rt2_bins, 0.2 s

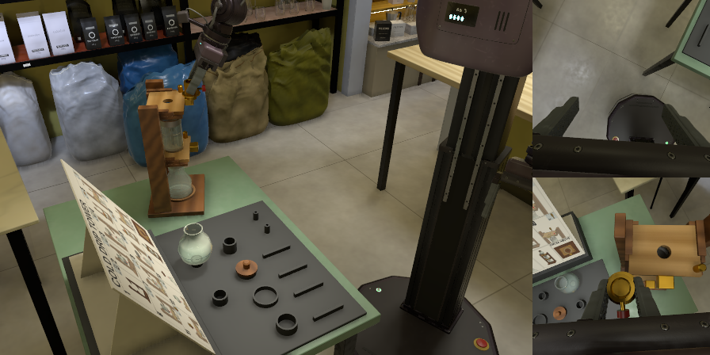R 392 -570 384, 39 -31 -87, -63 -78 0, 32. L 254 198 255, 34 -1 -94, 0 -100 1, 110. Base. Camera 1144 289 866, -64 -53 -56, -63 77 0

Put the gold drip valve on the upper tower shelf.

0 125 105 134 127 127 121 255 128 128 128 128 128 128 0 128 128 128
